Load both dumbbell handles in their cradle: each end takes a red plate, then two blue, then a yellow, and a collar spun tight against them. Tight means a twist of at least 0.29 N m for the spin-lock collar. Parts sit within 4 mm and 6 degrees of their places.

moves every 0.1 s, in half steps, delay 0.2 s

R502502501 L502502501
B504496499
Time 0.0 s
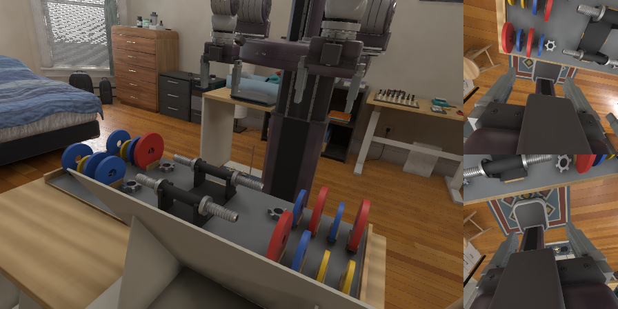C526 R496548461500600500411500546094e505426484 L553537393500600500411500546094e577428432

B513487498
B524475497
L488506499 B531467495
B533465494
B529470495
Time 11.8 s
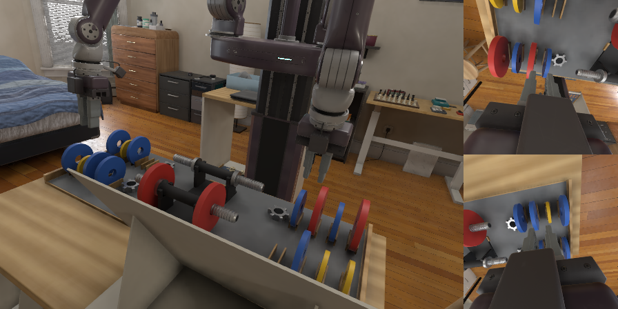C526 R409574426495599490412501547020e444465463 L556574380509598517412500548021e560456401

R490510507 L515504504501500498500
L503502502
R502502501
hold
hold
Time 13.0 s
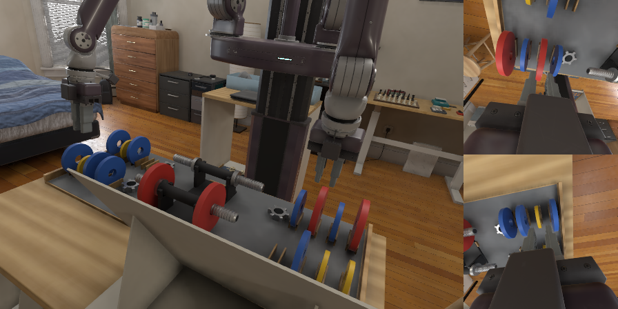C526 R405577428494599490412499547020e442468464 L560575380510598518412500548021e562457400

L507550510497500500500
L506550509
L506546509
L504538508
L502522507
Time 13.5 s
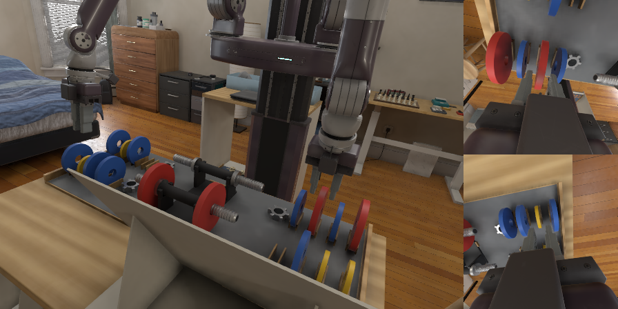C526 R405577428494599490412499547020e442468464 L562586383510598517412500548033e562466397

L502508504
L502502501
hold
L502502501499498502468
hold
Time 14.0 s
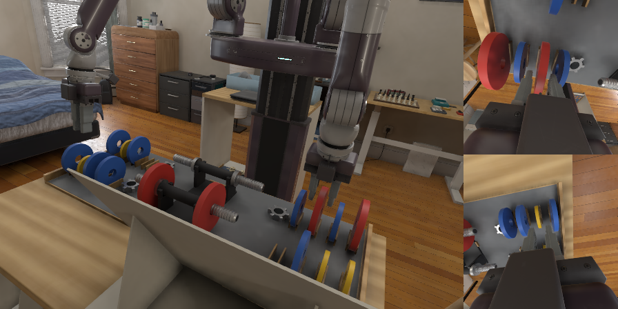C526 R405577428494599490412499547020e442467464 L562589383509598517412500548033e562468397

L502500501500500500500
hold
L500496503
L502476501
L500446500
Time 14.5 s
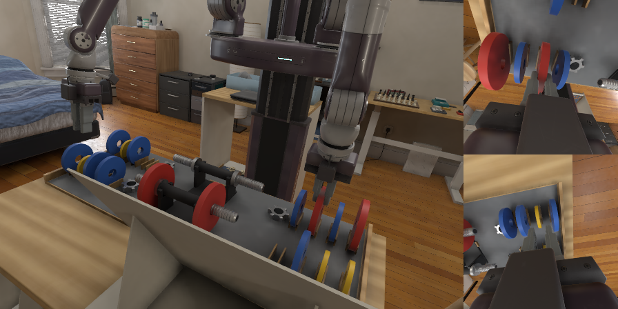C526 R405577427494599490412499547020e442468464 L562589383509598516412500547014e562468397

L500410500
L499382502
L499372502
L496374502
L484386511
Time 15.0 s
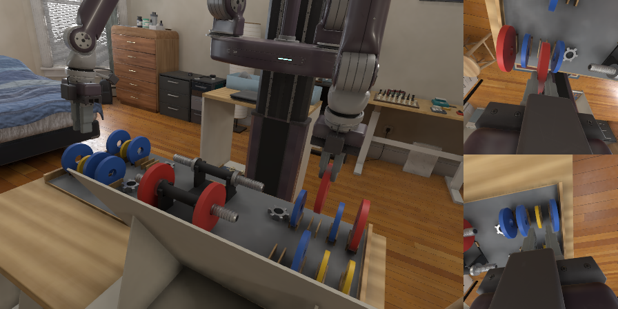C526 R405577428494599490412499547020e442467464 L562567383509598516412500547015e564449404

L464400520497500500500
L435434539496500502500
L410468552495500504500
L398490561495500504500
L397494559493500502500
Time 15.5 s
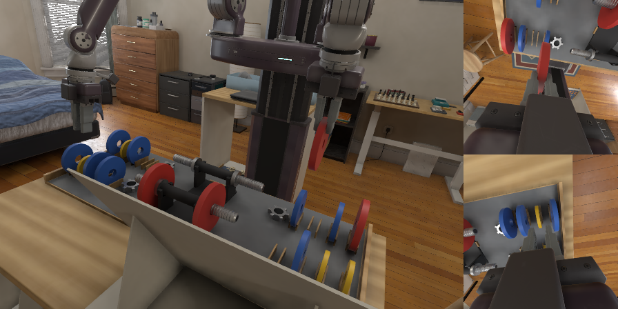C526 R405577427494599490412499547020e442467464 L549547390507599513412500547015e559433418

L397492559494500501500
L398492558495500504500
L397494559495500504500
L397496559495500504500
L397496559493500502500
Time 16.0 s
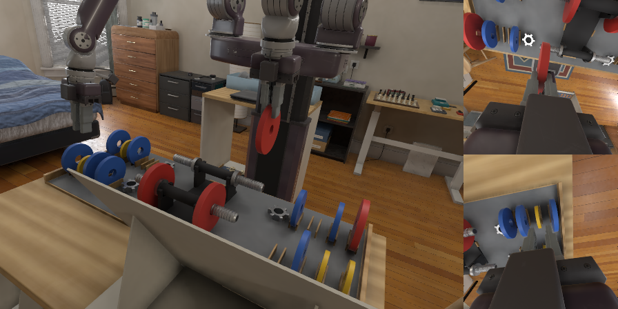C526 R405577428494599490412499547020e442467464 L523547406505600508412501547015e544432429

L396496557492500504500
L396494557494500505500
L398492558494500505500
L397492559494500505500
L397492559494502505500
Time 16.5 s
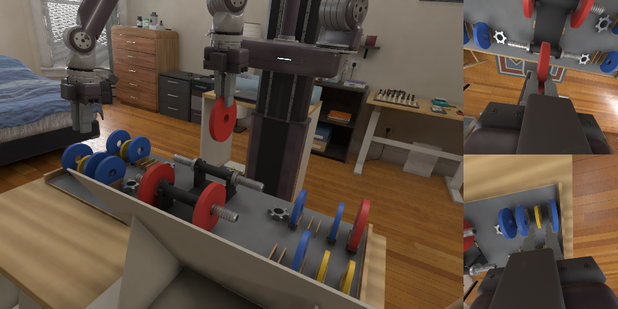C526 R405577428494599490412499547020e442467464 L496547421504600502412502547015e530435440

L397494559494502505500
L398498558494500505500
L403516554494500505500
L418538545494500505500
L451572528
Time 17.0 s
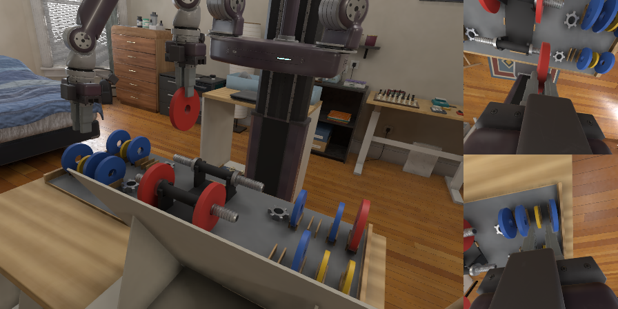C526 R405577428494599490412499547020e442467464 L470549435501600496412503547015e517444451

L481596511
L502610501
L503606500
L503586500
L501560498
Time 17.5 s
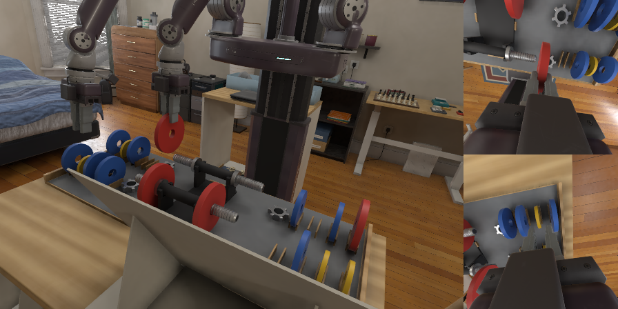C526 R405577427494599490412499547020e442467464 L463574439500600494412503547015e507464452

L498526499
L502504501
hold
hold
hold
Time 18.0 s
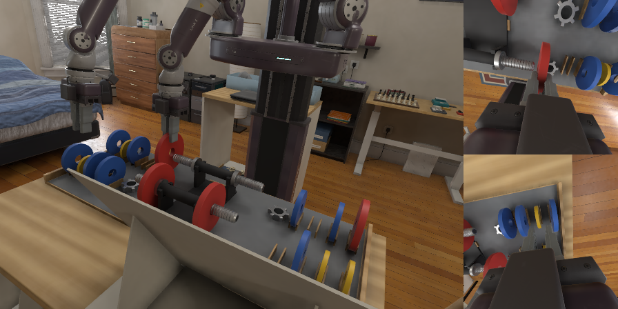C526 R405577428494599490412499547020e442467464 L463583439500600494412503547015e505472452

hold
L507504498
L511514496
L518514493499500502500
L518506493500500503500
L523500493502500504500
L529496489
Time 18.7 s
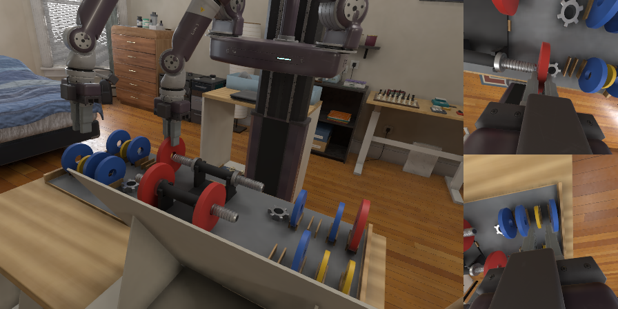C526 R405577428494599490412500547020e442467464 L465587437499600494412502547015e506473450

L537494485
L542494482
L545494481
L543494480
L538494484
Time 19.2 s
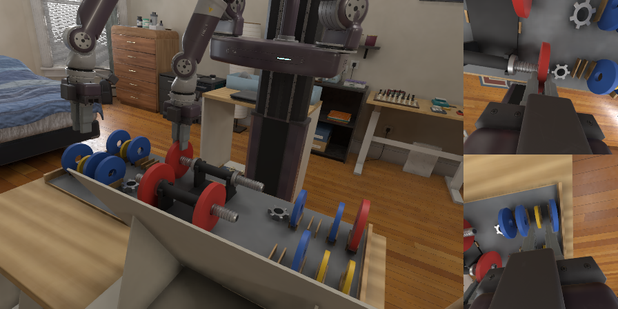C526 R405577428494599490412500547020e442467464 L473587433497600495412500547015e509470446

L530494488
L524494491
L519494492
L514496495
hold
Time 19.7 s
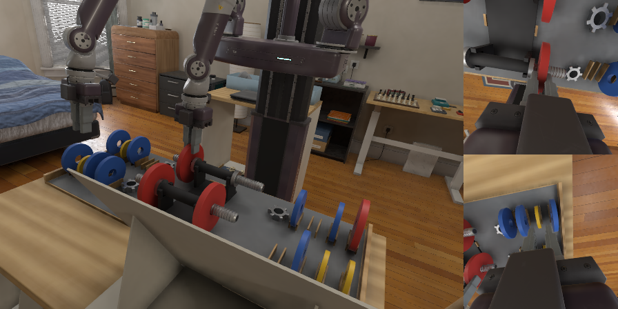C526 R405577428494599490412500547020e442467464 L481587429497600495412500547015e511467443

hold
hold
R506500499500500500512 L502500501500500500515
R508500499 L502496501500500500506
R511500499 L506478502
R512502497 L508456503
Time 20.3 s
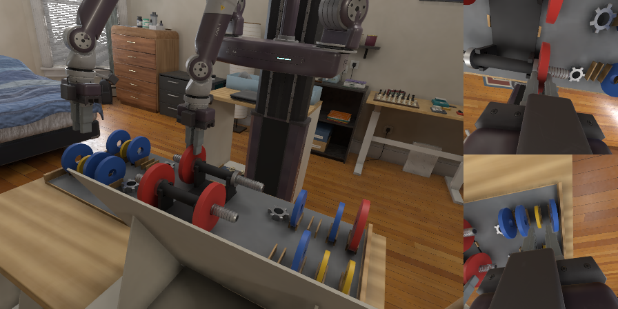C526 R405577427494599490412500547032e443467464 L481587429498600495412500547022e511467443

R514502495 L510430500
R514500495 L518410496
R515500494500500500500 L538408484
R519500492501500498500 L559422472503500500500
R522502491 L579448460505500496500
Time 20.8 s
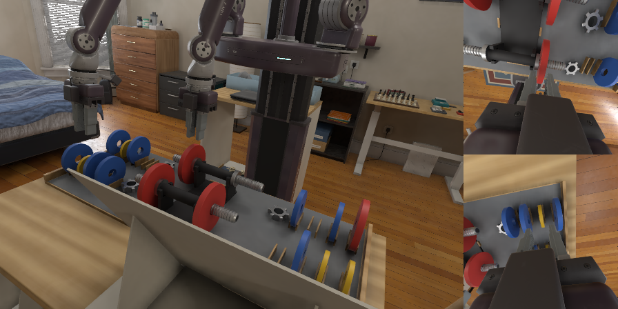C526 R408577426494599490412500547032e444467463 L484570428497600495412500548021e518450443

R523502490 L590472448506500495500
R524502491 L595490445506498495500
R524502491501500498500 L597498443505498496500
R524502491 L598500444504500495500
R526502489 L599502443504500495500
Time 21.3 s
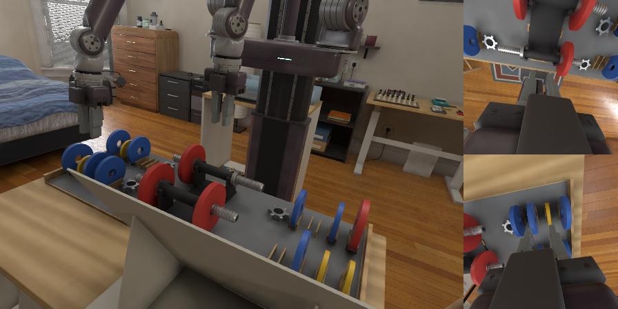C526 R413578424495599491412500547032e447467460 L504560416499600499412499547021e532441433

R526502489502500501500 L599502443504500495500
R526504489503500500500 L602502442504500495500
R526504489 L601504444504500495500
R524502491 L598508444504500495500
R522502491 L597514446504500495500
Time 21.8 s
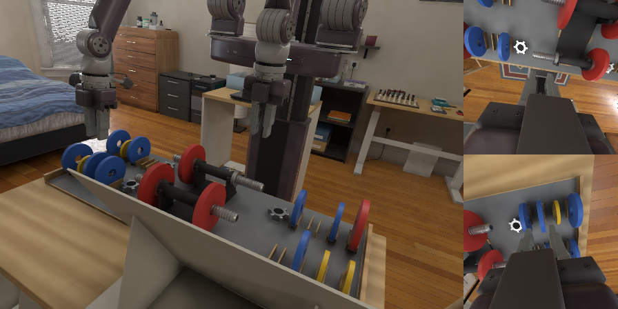C526 R419578421496600493412500547032e450467457 L529560401501600503412499547021e547439420

R522502491501500498500 L599518447504500495500
R519502492 L597524449504500495500
R516500495 L597528449504500495500
R515502497 L596534450
R514502495 L595538452502500497500
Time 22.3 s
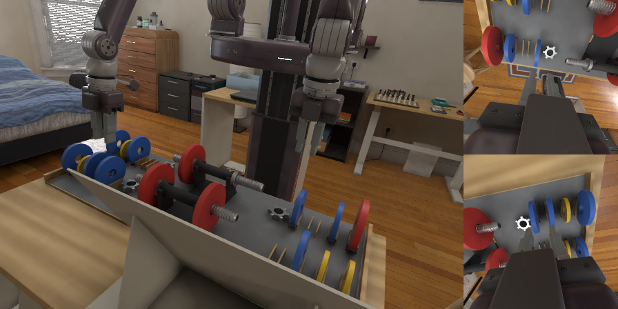C526 R424578418496600493412500547032e453466456 L553564386503600508412499548021e562445408

R511502496 L592540452504500495500
R508500496501500498500 L588540454504500495500
R507500498 L571532464
R506502499 L551524476
L527514488500500497500
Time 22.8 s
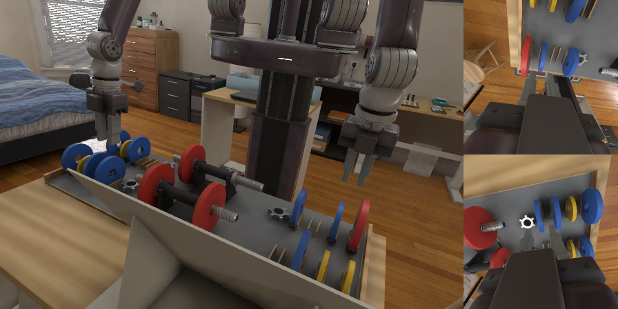C526 R427578416497600494412500547032e454467454 L577573374505599512412499548021e576456399

hold
hold
hold
hold
R502524501 L502520504500500500512
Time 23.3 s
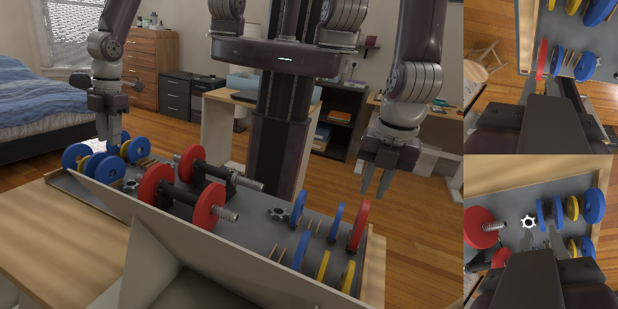C526 R428579416497600494412500547032e454467454 L581575371506599512412500548021e578458398

R501546498 L504540505
R500560497 L504550508
R497560498 L504550508
R497556500 L504546508
R499544502 L502538507
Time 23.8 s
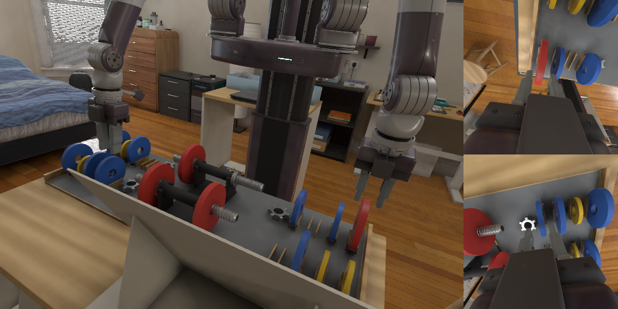C526 R428588416497600494412500547032e453476452 L582583372507599513412500548033e579465396

R500526500 L502522504
hold
hold
L500502503
hold
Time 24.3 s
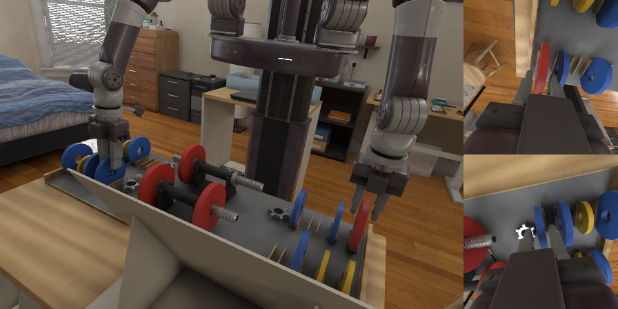C526 R427595415497600494412500547032e453482452 L582589372507599512412500548033e579470395

hold
R500502503500500500468 L499500502500500500468
hold
hold
hold
R502494501 L500488503
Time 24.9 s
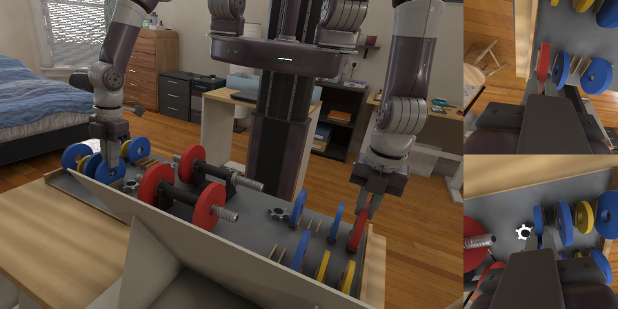C526 R427596415497600494412500547012e453482452 L582589372507599512412500547014e579470395

R502480501 L502464501
R500456503 L501428498
R502430504 L502396501
R510416510 L495376506
R521414516 L483376512
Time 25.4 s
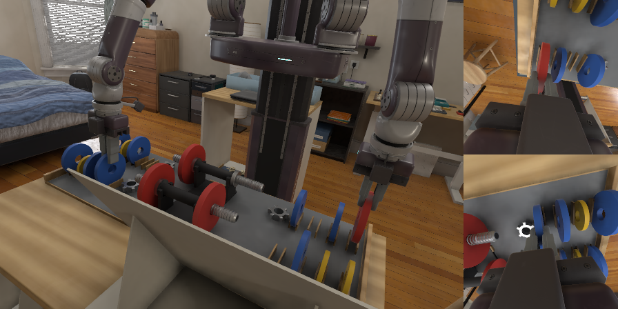C526 R427588415497600494412500547012e453475453 L582577372506599512412500547015e579459398

R533426523504500498500 L459394524
R547444528512500494500 L434420537501500498500
R556468535516502492500 L414450547504500498500
R564486539514502491500 L400478552505500496500
R566506543514500491500 L397506555505500496500
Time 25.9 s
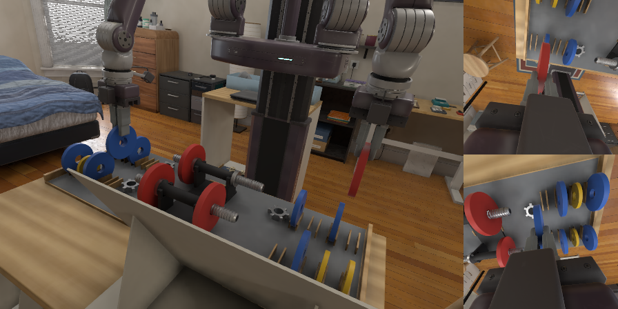C526 R438572421500600501412499547012e459458455 L570554379507599513412500547015e571439409

R566520543514500491500 L401528553504500498500
R564532541513500493500 L409548549506500499500
R559542538512500494500 L418564545
R553550536509500494500 L427578540
R544552531508500496500 L438586535501500498500
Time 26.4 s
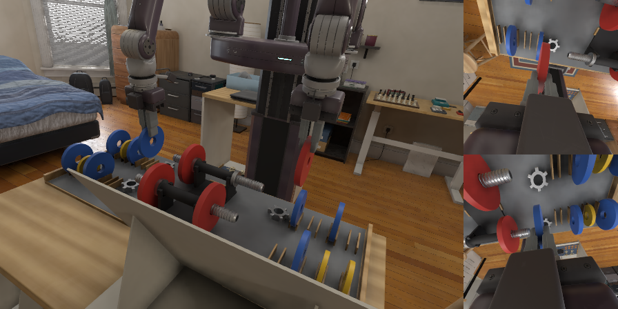C526 R454579431506599513412500548012e465460452 L545564392509598516412500547015e553446411

R538544526508500496500 L450576529504500498500
R528534519505500496500 L462558524
R517520513 L475536513
L490514507
Le492500491
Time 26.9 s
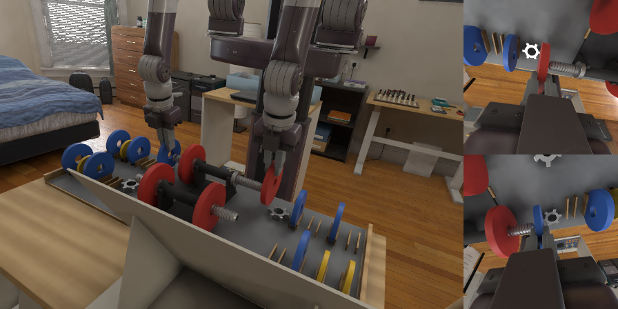C526 R463589437509598518412500548012e467468449 L533583398510598518412500547015e541462409

hold
R502498501
hold
R503500500 L498500503
R508502496 L494510505
R512502494 L490514507501500498500
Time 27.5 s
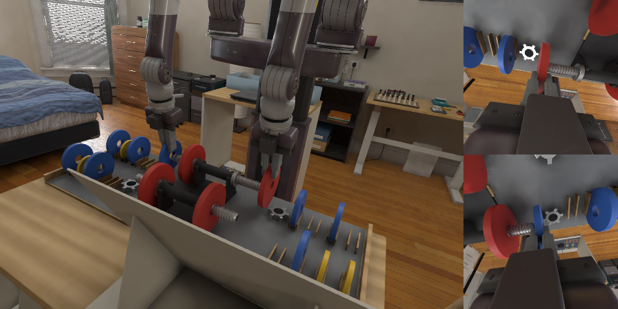C526 R463590437510598518412500548012e468469449 L533583398509598518412500547015e540463408

R512502494501500498500 L484510508
R514500495 L481504511
R512500497 L477500513
R515498494 L474496518
R522498491 L467494520
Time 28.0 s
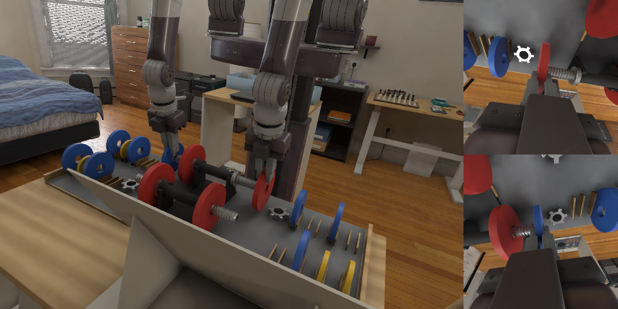C526 R466591435510598519412500548012e470470447 L529587400510598518412500547015e537466410

R523498490 L463494522
R522498491 L460496522
R518498493 L463494522
R515498494 L469494517
R514498495 L476494515
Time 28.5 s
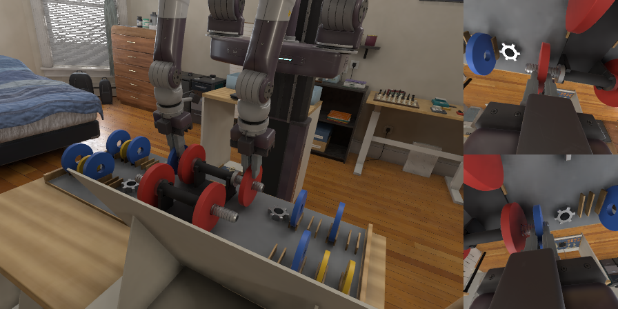C526 R471591432510598519412500548012e474470446 L520587405510598518412500547015e530467414

R514498495 L480494513
R511498499 L486494509
R506498499
hold
hold
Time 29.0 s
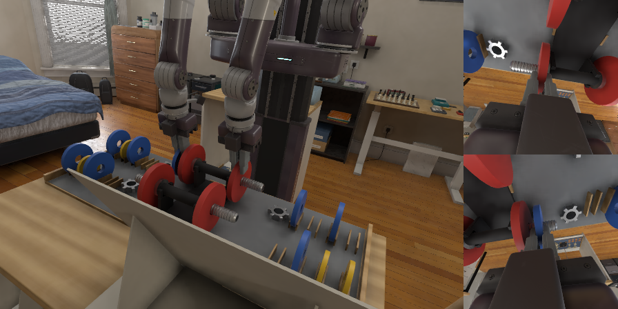C526 R474591431510598518412500548012e476470445 L514587408511598518412501547015e527467417

hold
L500494503500500500500
hold
hold
hold
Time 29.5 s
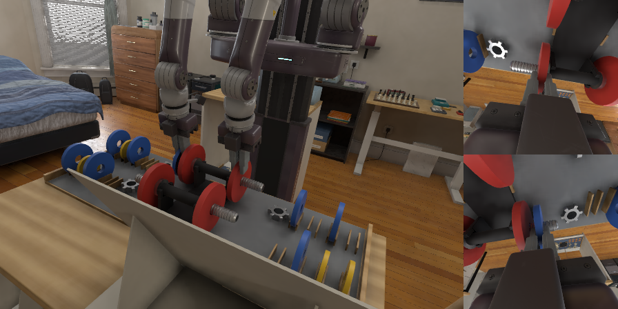C526 R474591431510598519412500548012e475470445 L514587408510598518412501547015e527467417

R500502503499500502515 L500500503500500500514
R500502503499500502506 L500500503500500500506
L500500503
hold
R501496498 L501496498502500501500
R500482497 L498476496
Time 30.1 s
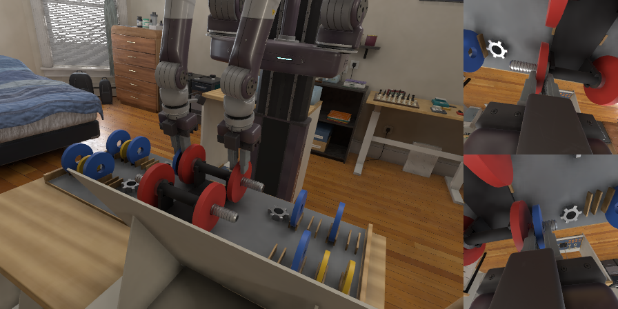C526 R473591431510598518412500548018e476471445 L514587408511598517412501547021e527467417

R496464495 L499450492
R494446495 L504424485
R486434495 L518414476
R477428497 L542422464500500500500
R466432502 L566440457
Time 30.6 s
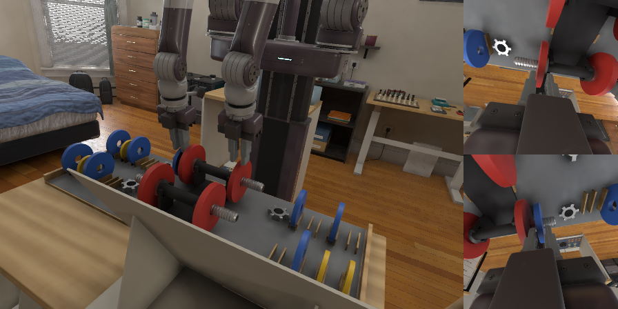C526 R472582429510598518412500548018e475461447 L514575405510598518412500547021e532455418

R450444512 L582464455498500499500
R439460524 L592484455497500500500
R430482532 L598498457
R428500538 L600506458497500500500
R427512540 L600516461
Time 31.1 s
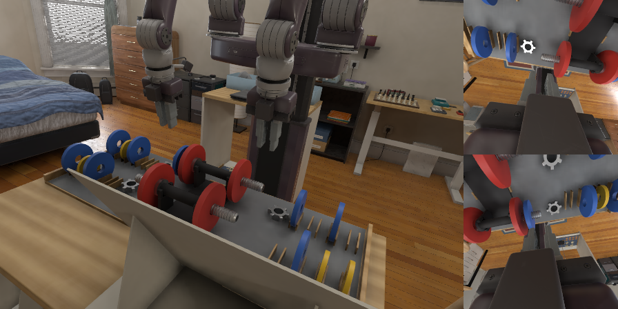C526 R460567432510598518412500548018e468452454 L533563394508598517412499547021e547447412

R429520544 L598522461
R430530545 L595530465497500498500
R436536544 L594536466
R443540542 L593542468496502499500
R453538535 L583544473
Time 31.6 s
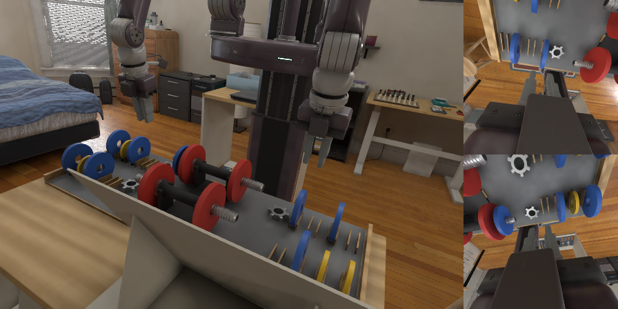C526 R442572443510598518412501548018e455456460 L558568383507599515412499547021e563451403

R467532527 L565538481497500500500
R478522519 L541526489
L521514496
R498504503
hold
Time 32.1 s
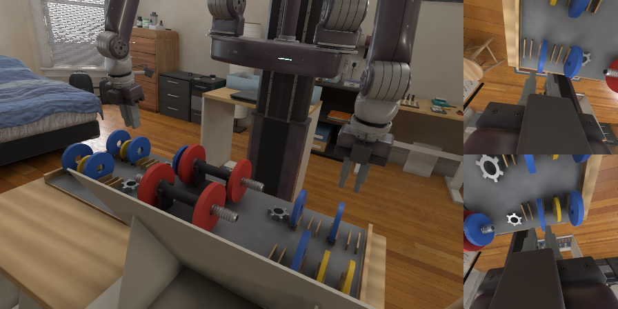C526 R432579449510598518412500548018e449462463 L574577377507599514412499547021e573458399

hold
R502524507500500500514
R504546511
R507560513
R507560513
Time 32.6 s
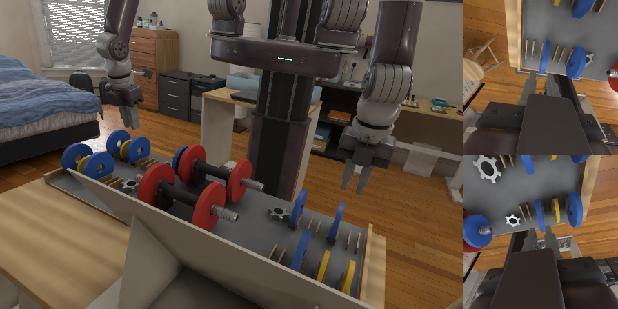C526 R433582450510598518412500548032e448465462 L574577377507599514412500547021e573458399

R506552512
R504542511
R502524507
R502510504
hold
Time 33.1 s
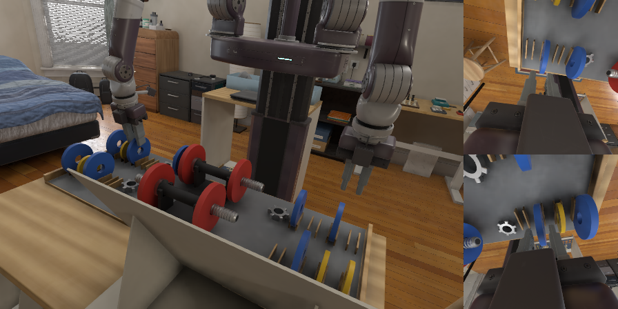C526 R434595453510598519412500548032e446475461 L574577377507599514412500547021e573458399

hold
R500500500500500500468
hold
hold
hold
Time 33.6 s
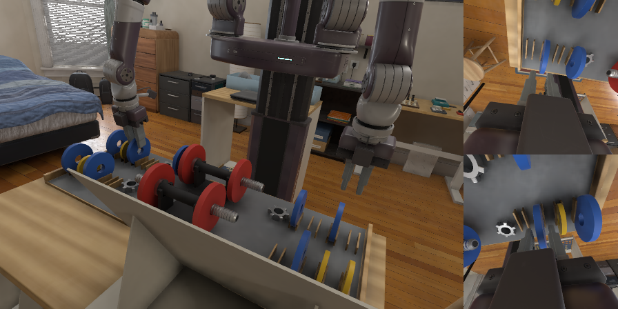C526 R434595453510598518412500548012e446475461 L574577377507599514412500547021e573458399

R500498503
R502480501
R502452501
R500420500
R502396501
R502386501
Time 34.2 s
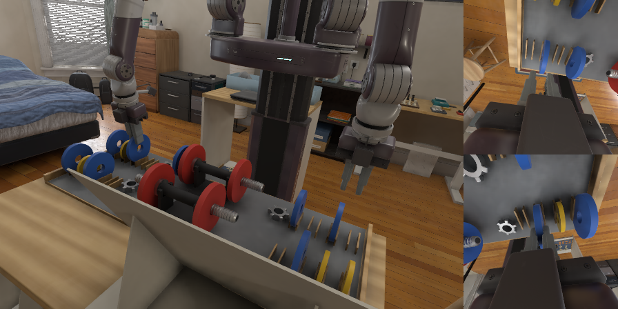C526 R434589453510598518412500548012e448467462 L574577377507599514412500547021e573458399

R504386501
R511388496
R523392487
R548410476499500502500
R571430466496500502500
